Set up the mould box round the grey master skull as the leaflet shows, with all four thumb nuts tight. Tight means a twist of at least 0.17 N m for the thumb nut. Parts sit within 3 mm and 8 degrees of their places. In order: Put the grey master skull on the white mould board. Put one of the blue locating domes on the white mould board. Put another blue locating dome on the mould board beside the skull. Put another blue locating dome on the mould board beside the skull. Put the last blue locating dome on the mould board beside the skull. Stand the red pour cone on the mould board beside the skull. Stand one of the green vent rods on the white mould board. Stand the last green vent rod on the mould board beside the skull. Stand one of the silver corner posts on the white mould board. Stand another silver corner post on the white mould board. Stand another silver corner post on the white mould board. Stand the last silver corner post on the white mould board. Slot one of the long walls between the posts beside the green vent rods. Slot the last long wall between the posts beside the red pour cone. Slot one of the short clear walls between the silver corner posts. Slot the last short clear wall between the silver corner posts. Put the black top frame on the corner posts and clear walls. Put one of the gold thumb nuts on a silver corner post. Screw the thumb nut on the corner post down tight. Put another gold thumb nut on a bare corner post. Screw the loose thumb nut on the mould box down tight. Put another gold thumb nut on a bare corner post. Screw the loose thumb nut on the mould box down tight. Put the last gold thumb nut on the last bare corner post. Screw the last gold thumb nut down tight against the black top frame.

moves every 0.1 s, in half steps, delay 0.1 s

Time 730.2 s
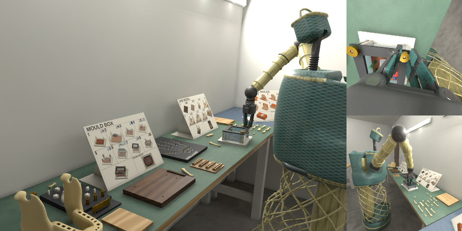C513 R639626766500600500568500427020e718479778

R498500498502544500500
hold
hold
R500500500500500500500
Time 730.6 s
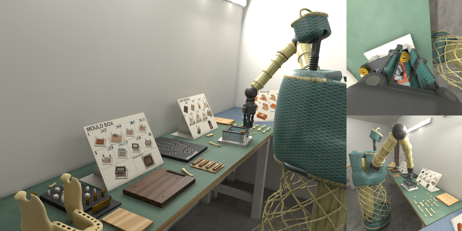C513 R639626766500600500543500410020e715477776

hold
hold
hold
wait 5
R500500498500498500514
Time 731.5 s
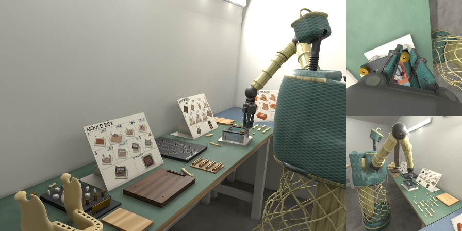C513 R639626766500600500543500410020e715477776

R498500498500490500511
R498498498500454500500e518518514
R500498500500416500500e536534524
R500500500500398500500e538538526
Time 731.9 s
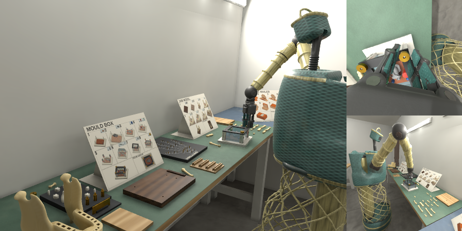C513 R638626766500600500556500417031e717479777

R500500500500396500500e532536522
R498500500500396500500e530534520
R500500498500398500500e526532516
R500500498500398500500e524530516
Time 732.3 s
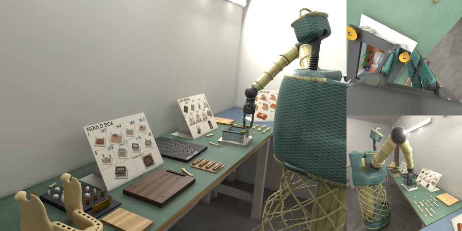C513 R638626766500600500600500491031e726488783

R500498500500396498500e522530516
R500500500500398498500
R498500498500398500500e518526512
R498500498500398500500
